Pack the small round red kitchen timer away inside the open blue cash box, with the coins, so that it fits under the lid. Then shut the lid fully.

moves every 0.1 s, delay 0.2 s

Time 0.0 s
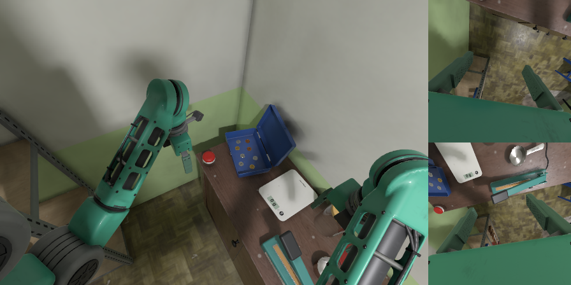C554 R573633283500600500546500411104e522605211 L475643339500600500546500411104e430614263

hold
B499503498
B498510493
B496521485
B493533477
B491543469
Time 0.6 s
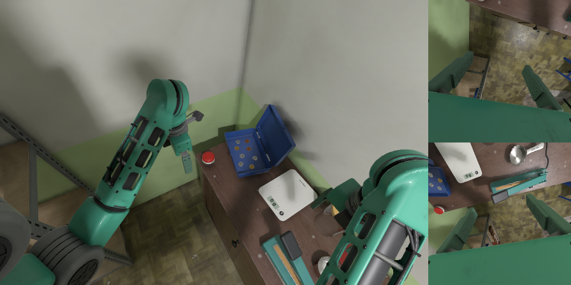C554 R573633283500600500546500411104e522605211 L475644339500600500546500411104e430614263

B490551464
B489559458
B488564455
B487567452
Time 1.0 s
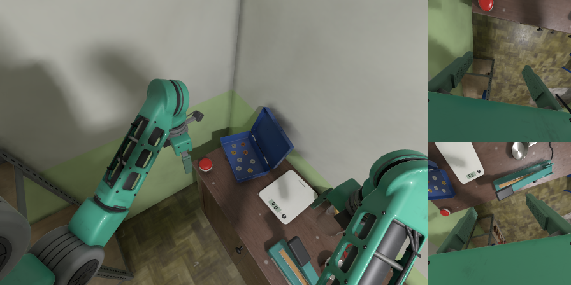C555 R573636284500600500545500411104e524608212 L476647341500600500545500411104e431617263

B487569450
B488570450
B488568452
B488564455
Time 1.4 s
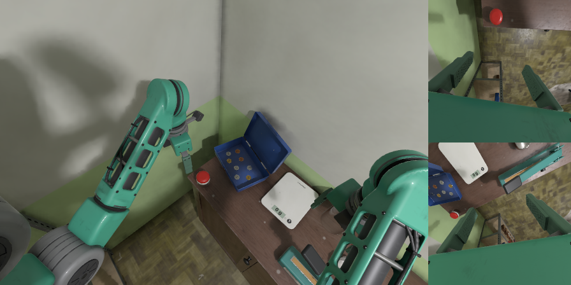C554 R571633287500600500545500411104e522604215 L474643344500600500545500411104e430613266

B489557459
B490551463
B492543469
B493532477
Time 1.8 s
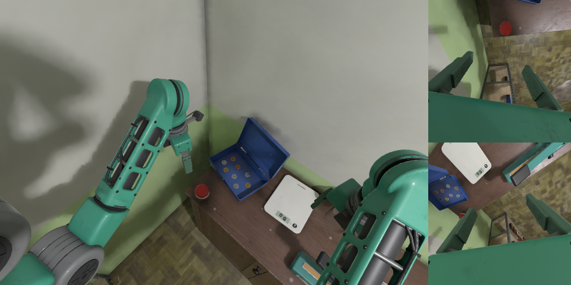C555 R570636282500600500545500411104e520608209 L473646338500600500545500411104e428617260

B495521484
B498511492
hold
hold
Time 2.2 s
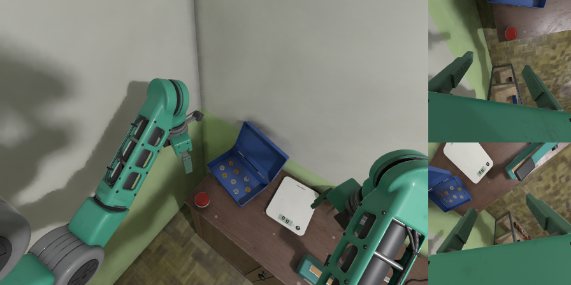C555 R570635281500600500545500411104e519606209 L473645337500600500546500411104e428615261

hold
hold
hold
R500501500 L500501500
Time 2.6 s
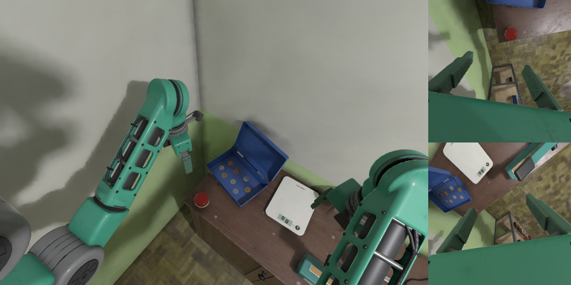C555 R570635281500600500546500411104e519606209 L473645337500600500546500411104e427615261

R500505500e500505500 L500505500e500505500
R500513500e500513500 L500512500e500513500
R500521500e500521500 L500521500e500521500
R500527500e500525499 L500527500e500526500
R500529500e499526499 L500529500e500527499
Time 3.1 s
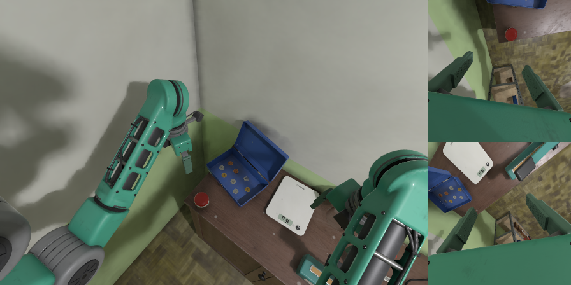C554 R567633281500600500546500411104e516604209 L469643337500600500546500411104e424613261

R500528500e499525499 L500527500e500526499
R500525500e500524500 L500525500e500524500
R500523500e500523500 L500523500e500524500
R500522500e500523500 L500523500e500523500
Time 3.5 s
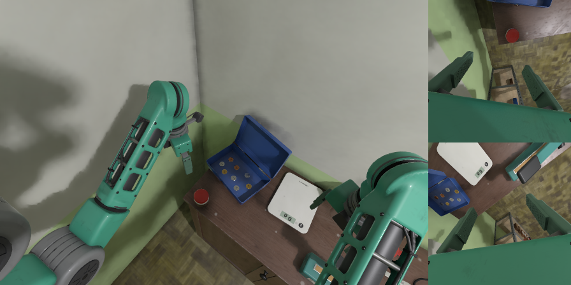C554 R572634283500600500546500411104e521604211 L474644339500600500546500411104e429614263

R500523500e500523500 L500524500e500523500
R500522500e500523500 L500523500e500522500
R500520500e501522501 L500519500e500521500
R500514500e501518501 L500514500e500517501
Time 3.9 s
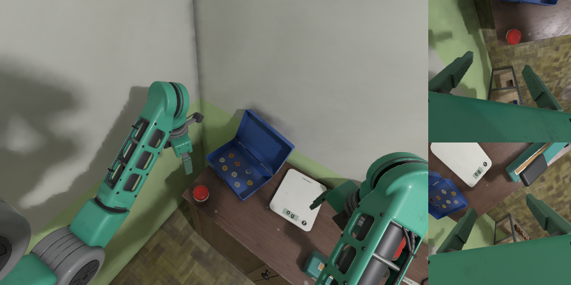C555 R570637282500600500545500411104e518607210 L473647338500600500546500411104e427617263

hold
hold
hold
hold
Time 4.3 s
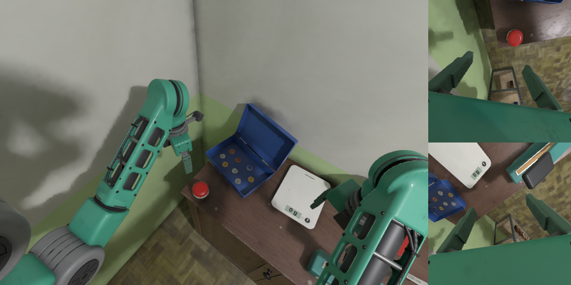C555 R571634282500600500546500411104e520605210 L474644338500600500546500411104e429614262

hold
L501503499500503500486
L502505498500507500500
L503508498500510500500e498498497
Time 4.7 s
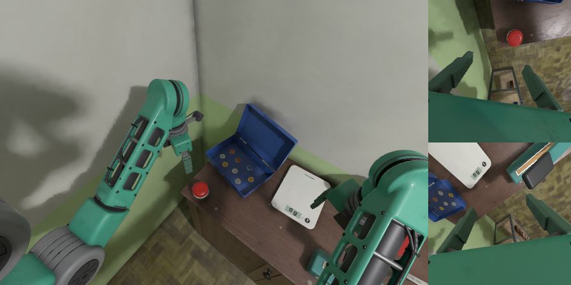C555 R571634282500600500546500411104e520605210 L474644338500600500546500411104e429614262

L504509498500511500500
L505512497500513500500
L505513496500515500500
L505514496500516500500
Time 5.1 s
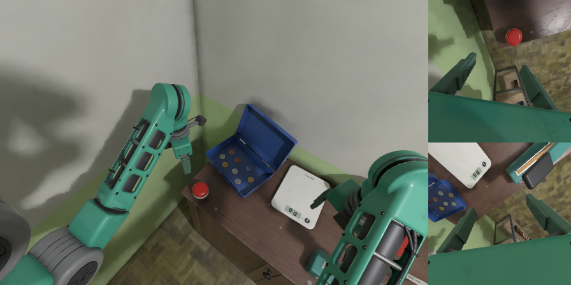C555 R572634282500600500546500411104e520605210 L475647337500600500536500407090e428614261

L505515496500517500500
L506516496500518500500
L506516495500519500500
L506516495500519500500
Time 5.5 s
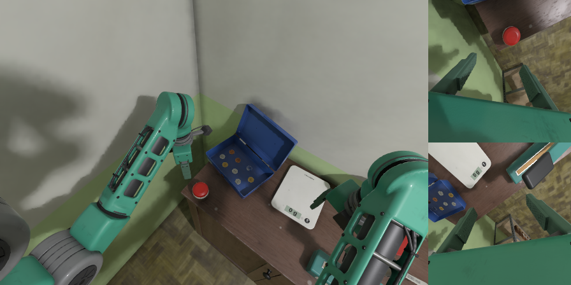C555 R572634282500600500546500411104e520605210 L477652336500600500515500401090e428616260

L506517495500520500500
L507517495500520499500
L507517495500521499500
L507517495500521500500
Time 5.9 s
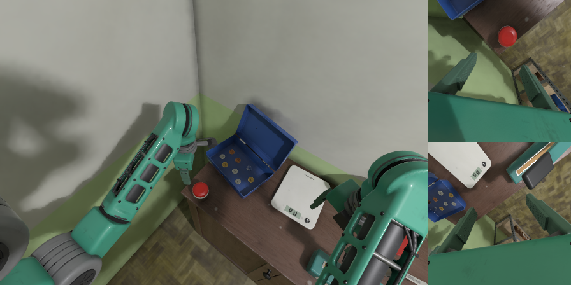C555 R571634282500600500546500411104e520605210 L479659334500600500490500401090e427618259

L506518495500520500500
L506517495500519500500
L506516496500519500500
L506515496500519500500
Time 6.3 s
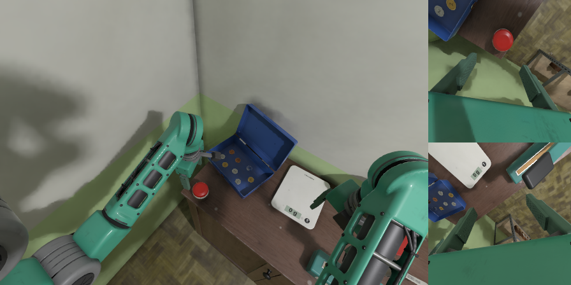C555 R572634282500600500546500411104e520605210 L482665332500600499462499407090e426619258

L506515497500518499500
L505515497500517499500
L505513497501516500500
L504512497501514500500
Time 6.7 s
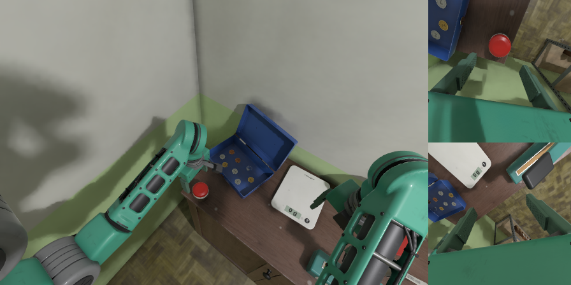C555 R571634282500600500546500411104e520605210 L484671330500600499440499420090e425620257

L504511497500512500500
L503510497500511500500
L503508498500509500500
L502504499500506500500
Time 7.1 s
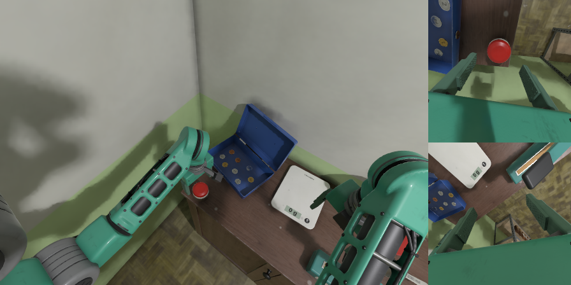C555 R571634281500600500546500411104e520605210 L486676329500600500426500433090e425621257

hold
hold
L500500500
hold
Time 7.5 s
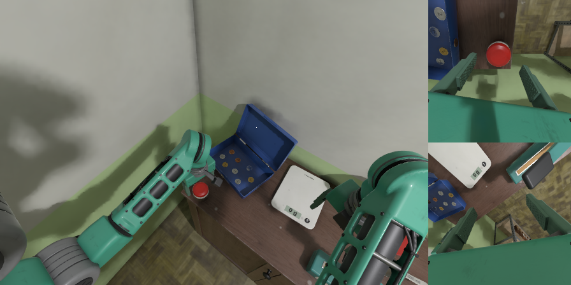C555 R571634282500600500546500411104e520605210 L486678329500600500420500440090e425621257

L500502500
L500504500
L500509500
L500515500
L500520500
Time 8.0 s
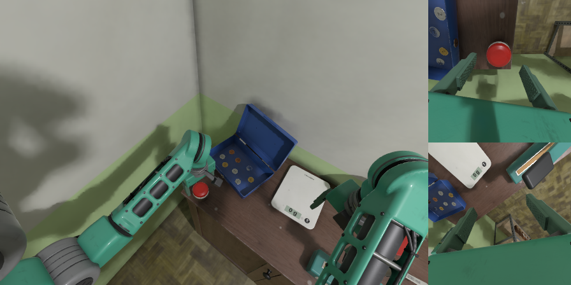C555 R571634282500600500546500411104e520605210 L486679329500600500420500440090e425621257

L499524500
L499525500
L499526500
L499525500
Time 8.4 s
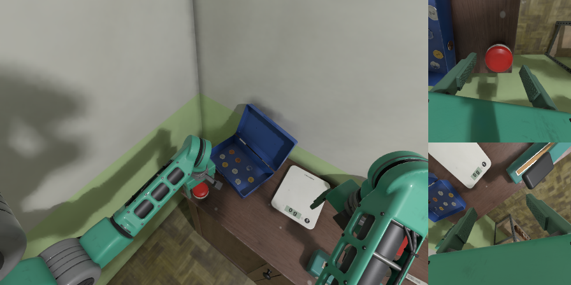C555 R571634282500600500546500411104e520605210 L486686329500600500420500440090e425623257

L499524501
L500519501
L500514501
L501508500
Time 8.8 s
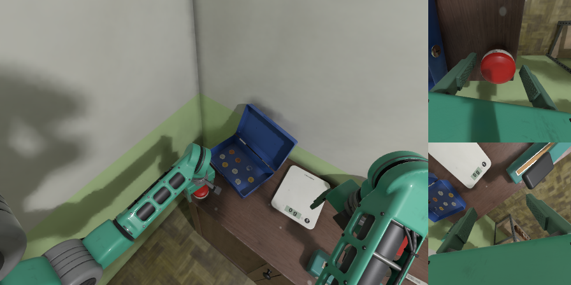C555 R571634281500600500546500411104e520605210 L486696329500600499420499440090e425625257

hold
hold
hold
L500500501500500499465
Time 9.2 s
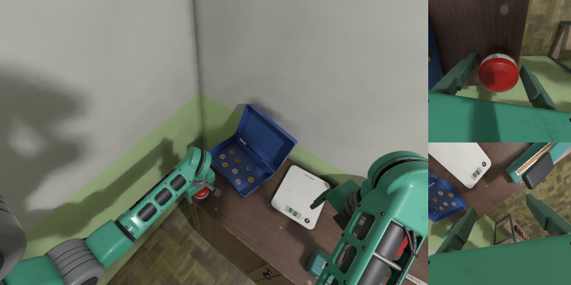C555 R572634282500600500546500411104e520605210 L486700329500600500420500440090e425626258

hold
L499500500500500500500
hold
hold
hold
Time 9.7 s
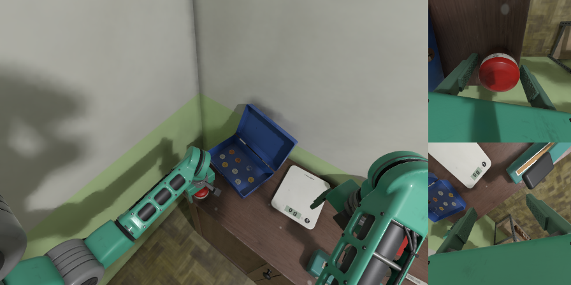C555 R571634282500600500546500411104e520605210 L486700329500600500420500440081e425626257

hold
hold
hold
hold
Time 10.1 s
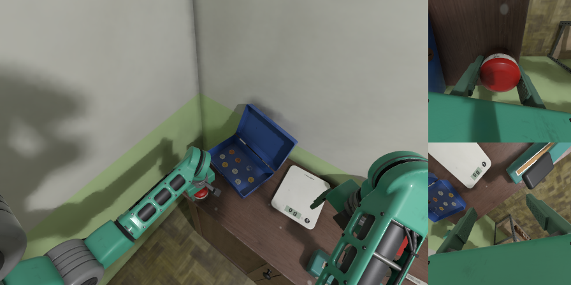C555 R571634282500600500546500411104e520605210 L486700329500600500420500440061e425626257

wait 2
L500496500
L500492500
L501486500
L501484500
L501481500
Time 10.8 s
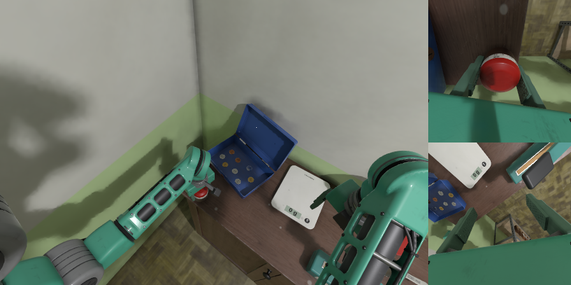C555 R571634281500600500546500411104e520605210 L486698329500600500420500440061e425626257

L502479501
L504477503
L506476505
L509476510
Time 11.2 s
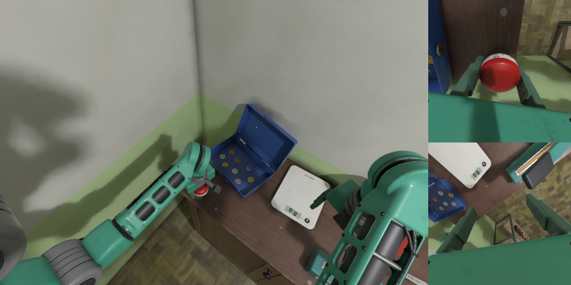C555 R571634282500600500546500411104e520605210 L486692329500600500420500440061e425624257

L511476513
L514479516
L517481518
L520484520
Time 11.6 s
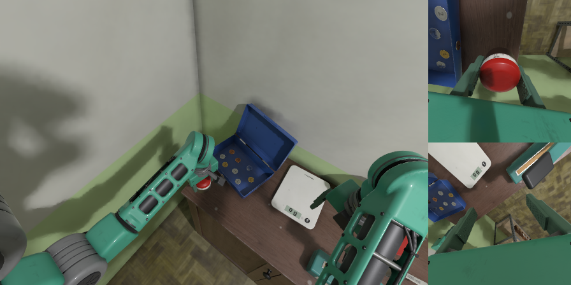C555 R571634282500600500546500411104e520605210 L489683332500600500420500440061e428623261

L522486521
L523490523
L524494524
L524497525
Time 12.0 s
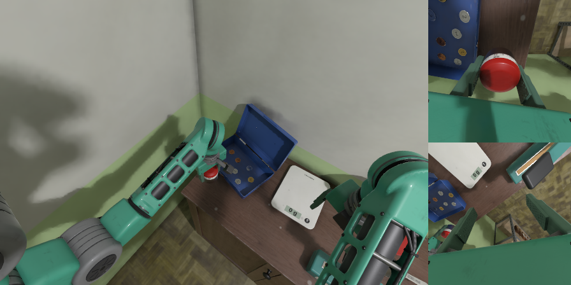C555 R571634282500600500546500411104e520605210 L497676339500600500420500440061e435622269

L524498524
L523500524
L522502524
L521506523
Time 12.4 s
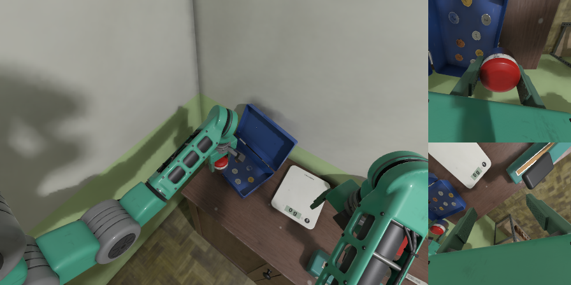C555 R571634281500600500546500411104e520605210 L506675348500600499420499440061e444620278

L521509521
L519515518
L516518516
L512521513
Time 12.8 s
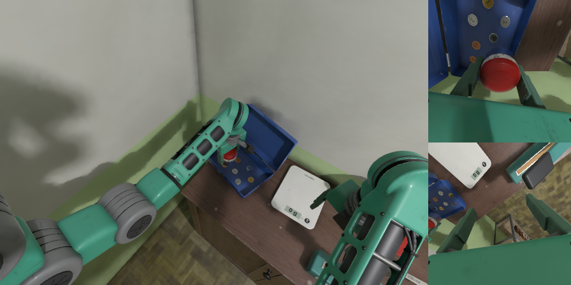C555 R571634282500600500546500411104e520605210 L514677357500600499420499440061e452617287

L509521510
L506522506
L504521503
L502520501
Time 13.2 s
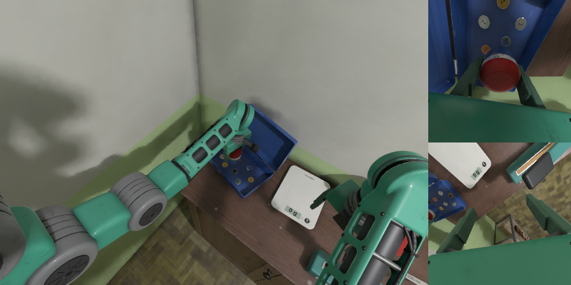C555 R571634282500600500546500411104e520605210 L520685363500600499420499440061e457616293

L501517501
L500514500
L500510500
hold
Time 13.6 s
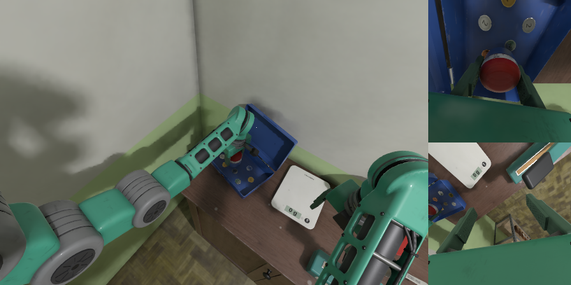C555 R571634282500600500546500411104e520605210 L521693363500600499420500440061e458616294

hold
hold
L500500500
L500502500
L499504500
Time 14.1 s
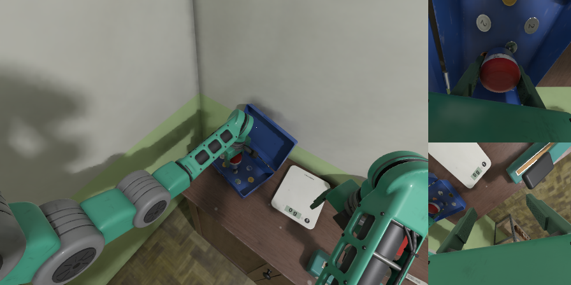C555 R571634282500600500546500411104e520605210 L521695363500600500420500440061e458617294

L499505499
L499505499
hold
L500502500
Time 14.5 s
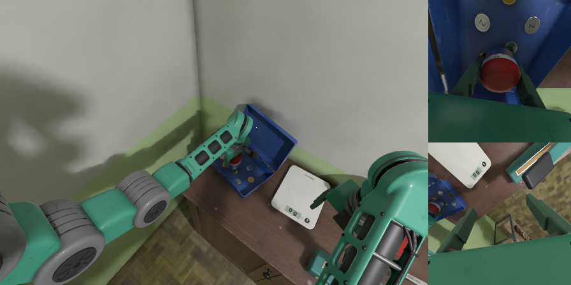C555 R571634282500600500546500411104e520605210 L520697363500600500420500440061e458617294

L501501501
L501502500
L501502500
L500502500
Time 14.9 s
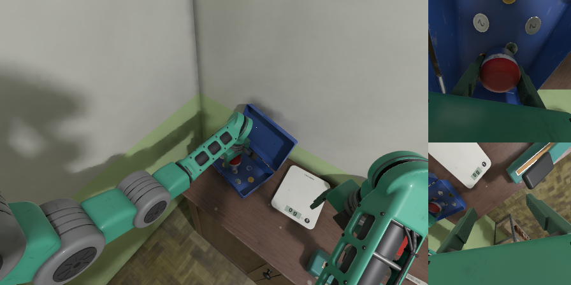C555 R571634281500600500546500411104e520605210 L520698363500600500420500440061e458617294

L500499500
hold
hold
L500500500
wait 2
L500500500500500500519
L500501500
